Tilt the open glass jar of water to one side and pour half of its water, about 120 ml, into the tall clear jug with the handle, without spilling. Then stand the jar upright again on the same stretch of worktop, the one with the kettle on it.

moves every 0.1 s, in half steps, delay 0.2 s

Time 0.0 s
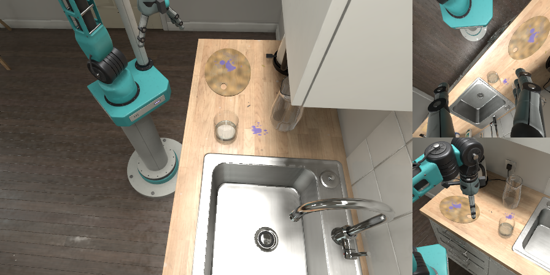C560 R460619402500600500577500564106t500436622i519562623m500562623r481562623

hold
R503506495500502500500
R505518487500506500500
R510538474498514499500
R514556462498522499500
R518572451502528497500
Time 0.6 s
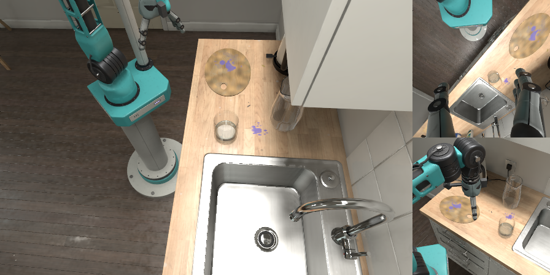C560 R461621400500600500579500562106t500436622i519562623m500562623r481562623

R522584444504532493500
R523588442508532491500
R523586446513532489500
R524578454517532486500
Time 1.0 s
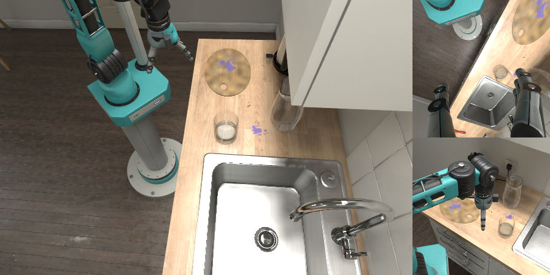C560 R466638390503600501590497543106t500436622i519562623m500562623r481562623

R525570459518532487500
R522566464519530486500
R519566470521530487500
R517560473521528487500
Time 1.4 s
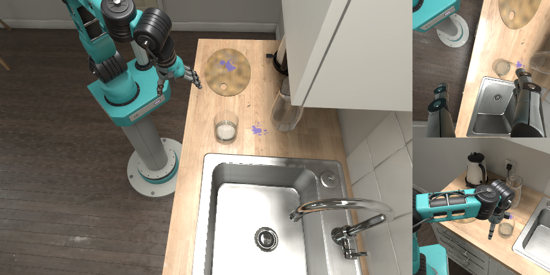C560 R472656379515598513597483517106t500436622i519562623m500562623r481562623

R519554474521526487500
R520550477524526486500
R520548481526526487500
R518546485525526489500
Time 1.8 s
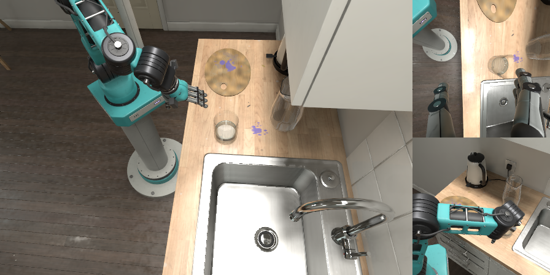C560 R475667374527593524596473496106t500436622i519562623m500562623r481562623

R519542486525526489500
R517540486527524488500
R515538485527524488500
R515536485528524491500
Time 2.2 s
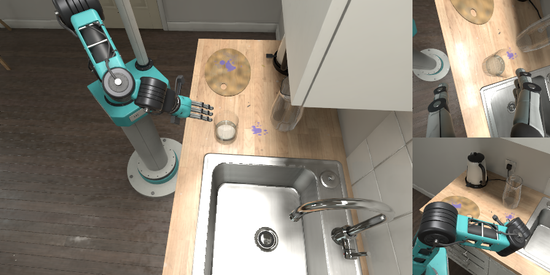C560 R480677371542583536590468469106t500436622i519562623m500562623r481562623

R516536488528524491500
R515534490528524491500
R513532489530524492500
R515530490530522492500
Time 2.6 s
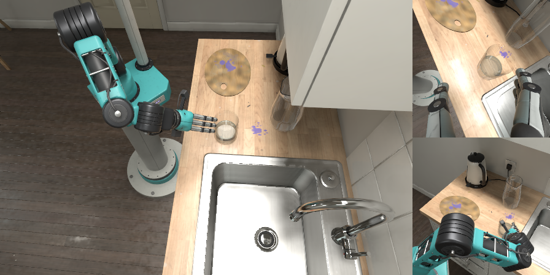C560 R484685368555572544580471447106t500436622i519562623m500562623r481562623

R516530493530522492500
R516530495530522492500
R516532495532522493500
R516532495531522494500
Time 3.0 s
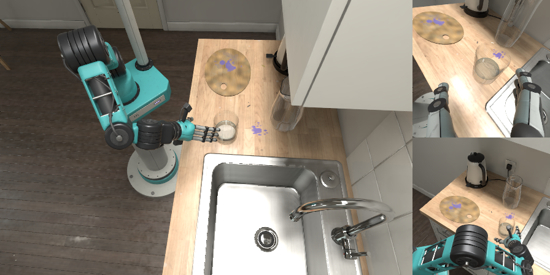C560 R487690367565559548569480431106t500436622i519562623m500562623r481562623

R515532497531520494500
R512528500525516496500
R508520498520512497500
R504510497513508498500
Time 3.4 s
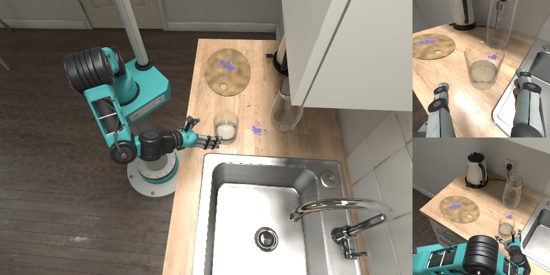C560 R491697366575545549557495418106t500436622i519562623m500562623r481562623

hold
R502502501
hold
hold
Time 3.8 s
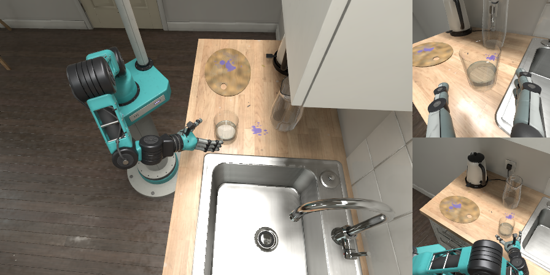C560 R492699366577541549553500415106t500436622i519562623m500562623r481562623

R505504503
R516512509
R534524521
R551532536
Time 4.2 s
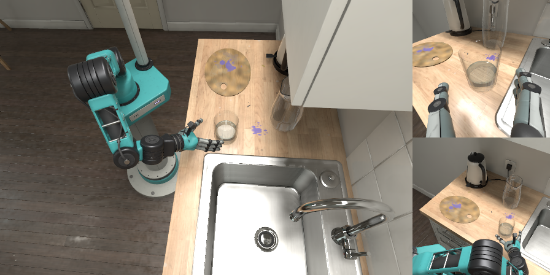C560 R493700367577541549553500415106t500436622i519562623m500562623r481562623

R558534539
R552530534
R539522524t500504500i500496500m500496500r500496500
R528514516t500507500i500493500m500493500r500493500
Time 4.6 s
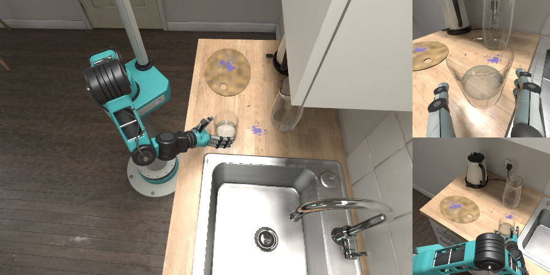C560 R503706373577541549553500416106t500436622i519562623m500562623r481562623

R516508509t500510500i500490500m500490500r500490500
Rt500510500i500490500m500490500r500490500
Rt500510499i500489499m500489499r500489499
R500500500t500508499i500489499m500489499r500489499
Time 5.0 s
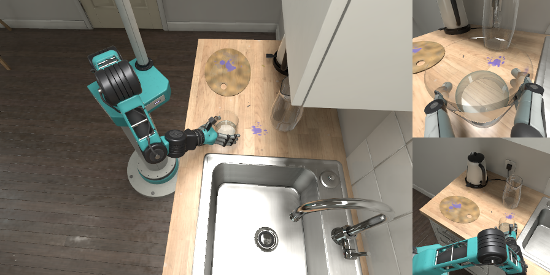C560 R508709377577541549553500415096t500444622i519554624m500554624r481554624

Rt500506500i500489500m500494500r500502500
Rt500497500i500501500m500500501r500499500
Rt500512503i500496501m500495501r500493501
Rt500526502i500489501m500487501r500484501
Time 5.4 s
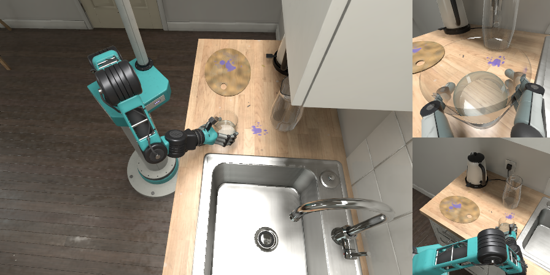C560 R508709377577541549553500415084t500448621i519545623m500547623r481549623

Rt500536499i500483500m500482500r500481500
hold
Rt500536496i500480499m500479499r500478499
R501496498
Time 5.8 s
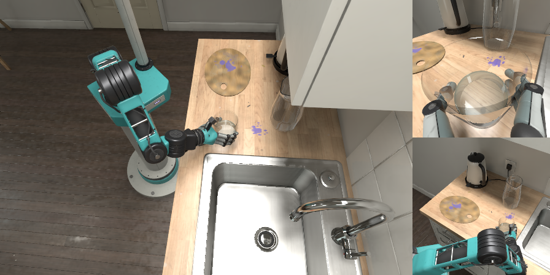C560 R508709377577541549553500415082t500450623i519545623m500546623r481548623

R501488498
R504474497t500535497
R507458495500502500500
R517444486500508500500
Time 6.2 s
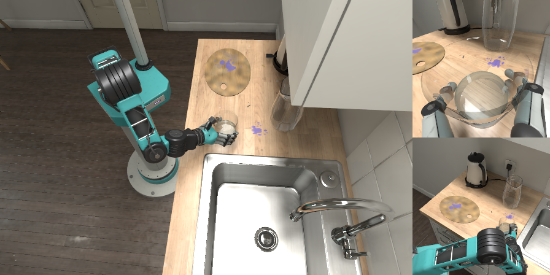C560 R508707376577541549553500415082t500450622i519545623m500546623r481547623

R532438476500514500500
R550440468498520499500
R566444464495524497500
R573450463489528496500
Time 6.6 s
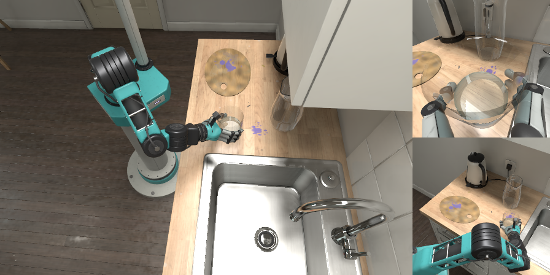C560 R514696372581541543547500412082t500450622i519545623m500546623r481547623

R573452468481528494500
R576450471477526492500
R578450475474524493500
R583448475472524493500
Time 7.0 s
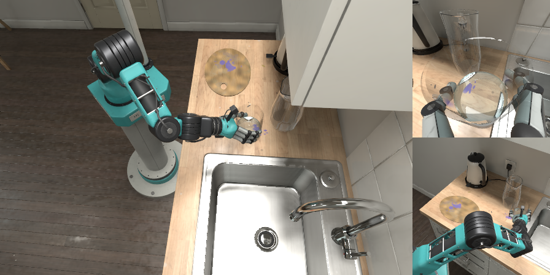C560 R532684364589541520527488404082t500450622i519545623m500546623r481547623

R585446474469522494500
R584444476468520496500
R580444480470516497500
R570446486471514498500
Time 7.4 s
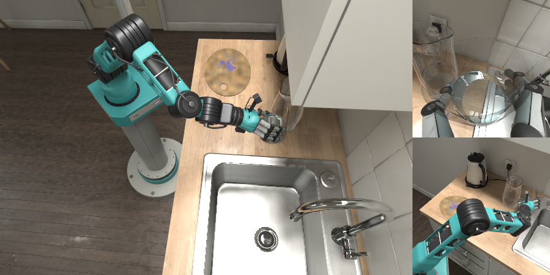C560 R548675359592539500513469406082t500450622i519544623m500546623r481547623

R560450490473512499500
R551456494478510499500
R540464495485506498500
R530472496488504500500
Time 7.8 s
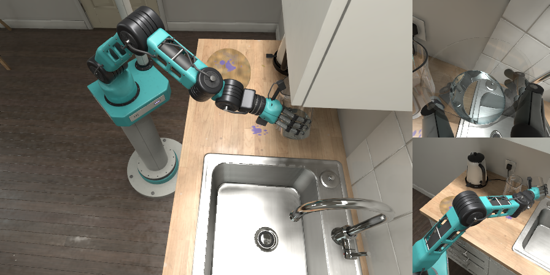C560 R562664356592536484504451413082t500450622i519544623m500546623r481547623

R518482496491504500500
R510490499
hold
R500498500
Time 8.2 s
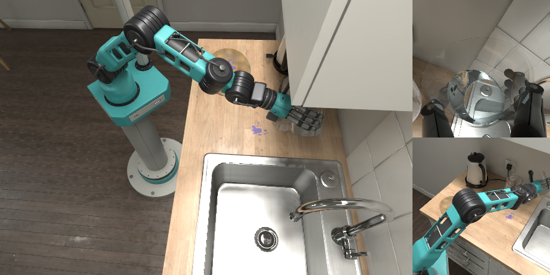C560 R568659355592534478501444417082t500450622i519544623m500546623r481547623

hold
hold
R499494506495500502500
R501490514487500502500
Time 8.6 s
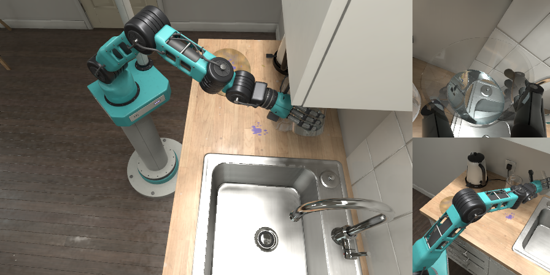C560 R568659355592534478501444417082t500450622i519544623m500546623r481547623

R502482533480502503500
R500476548473504503500
R501470560467504502500
R503470557464502503500
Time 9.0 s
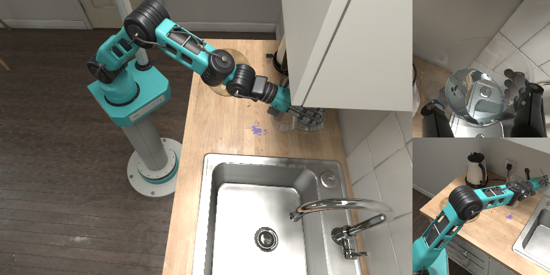C560 R569657360591532474501436424082t500450622i519544623m500546623r481547623

R503474548462502502500
R500482532463502500500
R500490521463500500500
R500492509463500500500
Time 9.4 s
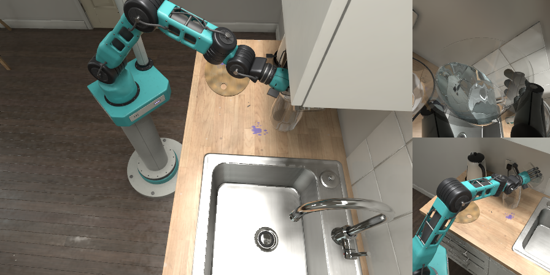C560 R569651371590525464501418443082t500449622i519544623m500545623r481546623

R499496502469500501500
R498496499479500500500
R498496499485500498500t500538496i500479499m500478499r500477499
R501498498487500499500
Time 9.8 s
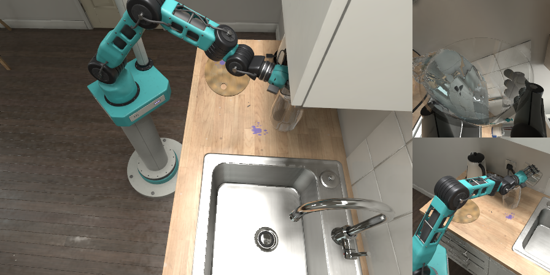C560 R569650373590516460501406465082t500449622i519544623m500545623r481546623

R501500498488500500500
R500500500490500501500
R500498500491500500500
R500498500491500500500
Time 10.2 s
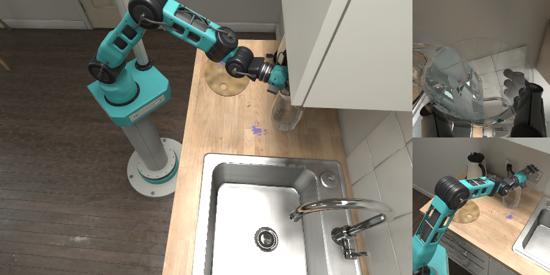C560 R569650372590511458500403474082t500449621i519543623m500545623r481546623

R500498500493500501500
R500498500495500502500
R500498500507500499500
R500498500525500500500
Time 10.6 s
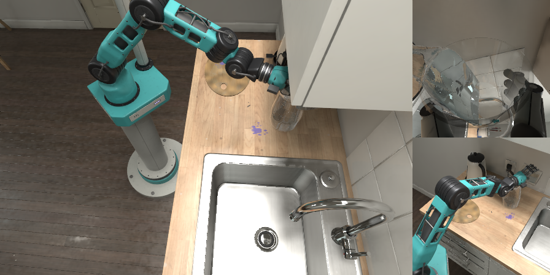C560 R569650372590509458501402480082t500449621i519543623m500545623r481546623

R498500499536500502500
R500500500538500501500
R500504496539500499500
R500506488538500501500
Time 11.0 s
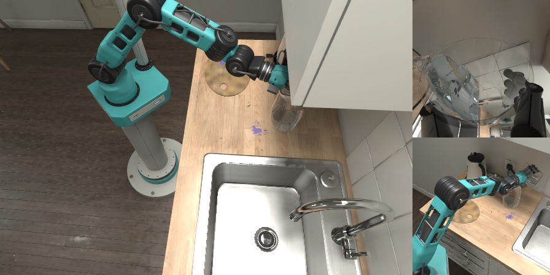C560 R569650372590517460501408462082t500449621i519543623m500545623r481546623

R500512472538500501500
R501518457538500501500
R501526441540500502500
R498528435538500501500
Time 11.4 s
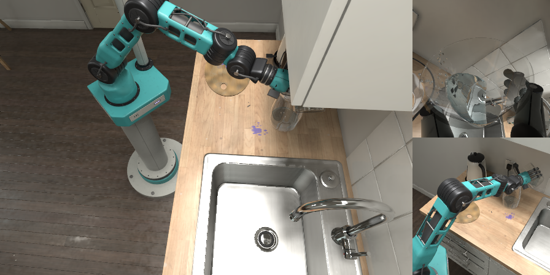C560 R569653368590528467501423437081t500449621i519543623m500545623r481546623

R496522445532500500500
R497512469521500500500
R499504490
R499500497503500499500
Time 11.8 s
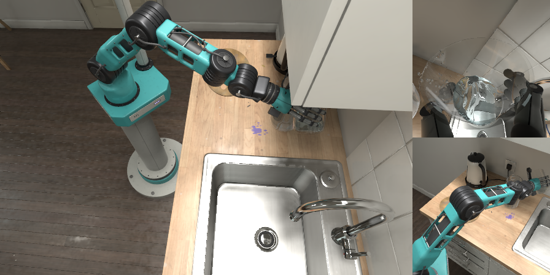C560 R569658357590536475501442419081t500449621i519543623m500545623r481546623

hold
R498498499
hold
hold
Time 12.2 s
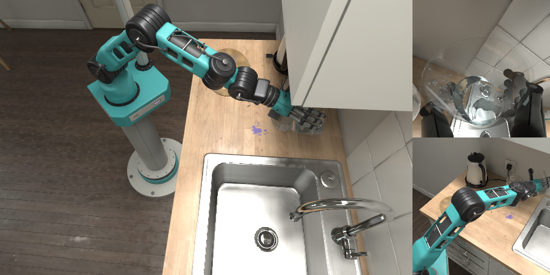C560 R569659356590537476501444417081t500449621i519543623m500545623r481546623

hold
hold
R500498500
hold
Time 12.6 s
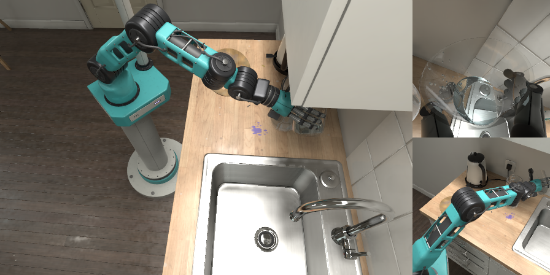C560 R569659356590537476501444417081t500449621i519543623m500545623r481546623

hold
hold
R495504502502498501500
R486510501504498500500
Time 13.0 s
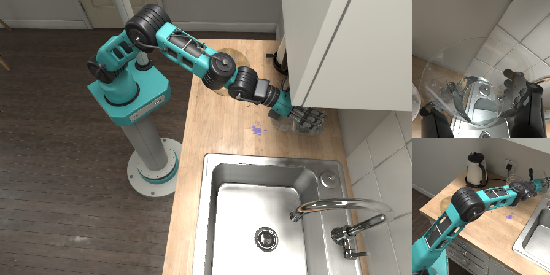C560 R569659356590537476501444417081t500449621i519543623m500545623r481546623

R472518500509498500500
R458528502515496502500
R442542504521492500500
R432552510525488500500
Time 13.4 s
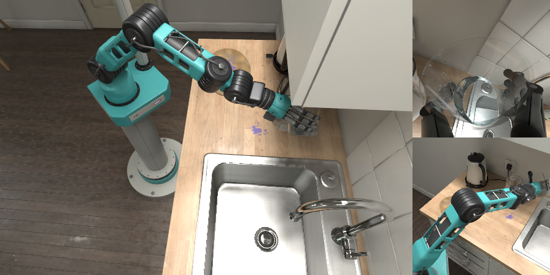C560 R565662356590538479502448415081t500449621i519543623m500545623r481546623

R418558511529486502500
R410556514532484504500
R408552517531480506500
R411548524531476506500
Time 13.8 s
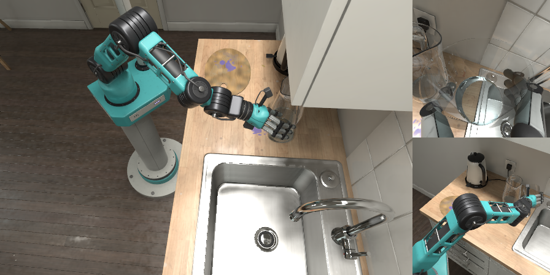C560 R547675359591542497512468406081t500449621i519543623m500545623r481546623

R409546527530474508500
R409546532527474508500
R411548540523470508500
R417548545519468506500
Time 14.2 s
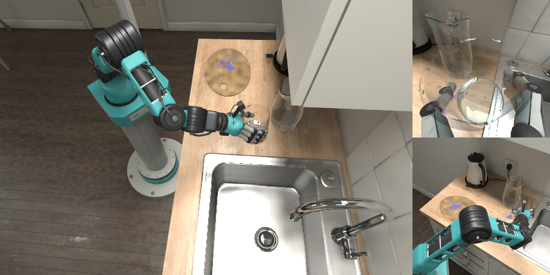C560 R530684364588544519527487405081t500449621i519543623m500545623r481546623

R428552542511470504500
R440556538505474503500
R458558529502480501500
R475554520500486500500
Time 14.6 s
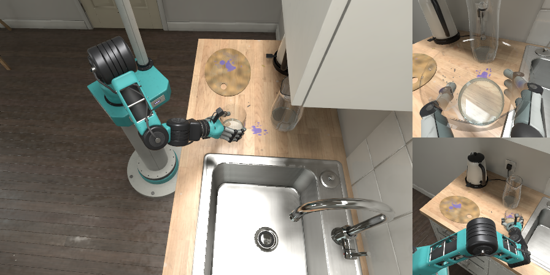C560 R513695373580544541546499411081t500449621i519543623m500545623r481546623

R489542512
R497530505
R500518504
R501510503
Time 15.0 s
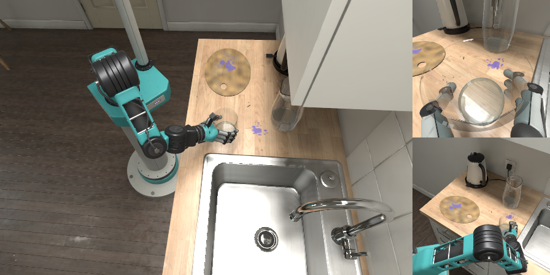C560 R508706377576544547553499415081t500449621i519543623m500545623r481546623

R499502502499500502500
R500500500
R500498500
hold
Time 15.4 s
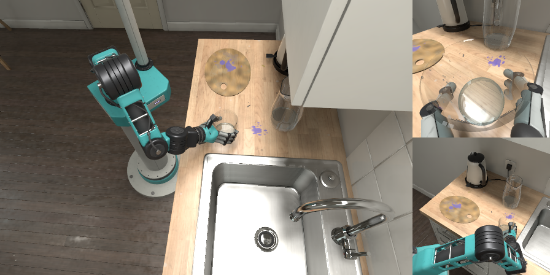C560 R508708377576545547553499415081t500449621i519543623m500545623r481546623

Rt500529499i500484500m500483500r500482500
R500500500t500510501i500494500m500494500r500494500
Rt500499500i500501500m500501500r500501500
hold
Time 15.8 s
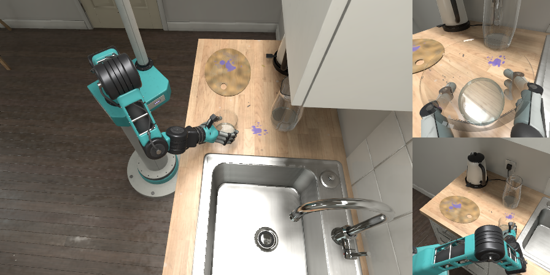C560 R509708377576545547553499415082t500449621i519543623m500545623r481546623

Ri500501500m500501500r500501500
Rt500500501i500501500m500501500r500501500
Rt500498500i500503500m500503500r500503500
Rt500495500i500509500m500506500r500506500
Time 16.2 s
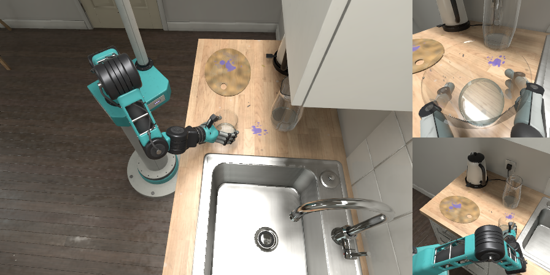C560 R509708377576545547553499415086t500446621i519545623m500547623r481548623

Rt500494500i500510500m500508500r500507500
Rt500497500m500506500
Rt500500501i500503500r500502500
hold
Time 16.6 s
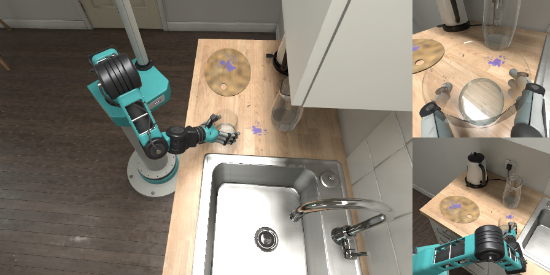C560 R509708377576545547553499415097t500442621i519553623m500553623r481554623

hold
Rt500501500
R498500499t500499500i500501500m500501500r500501500
R494496494t500496500i500505500m500505500r500505500
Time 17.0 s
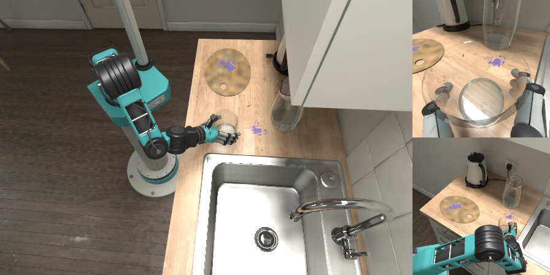C560 R509708377576545547553499415098t500443622i519555623m500555623r481555623

R488490489t500493500i500507500m500506500r500507500
R473482483i500506500m500506500
R458474477
R447462468
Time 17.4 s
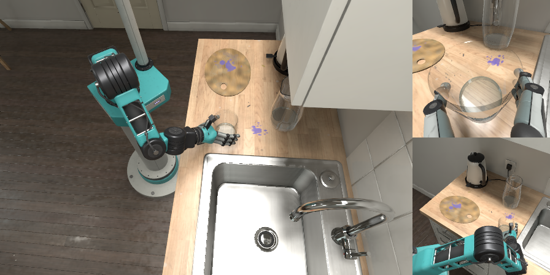C560 R505706375576545547553499415106t500437622i519562623m500561623r481562623

R439454461
R438444463
R445436467
R459434475
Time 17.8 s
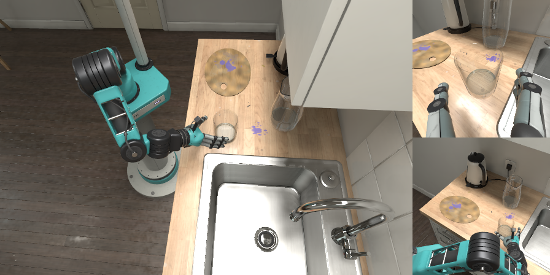C560 R495698368576545547553499415106t500436622i519563623m500563623r481562623

R474440485
R490458494
R497474498
R501488498
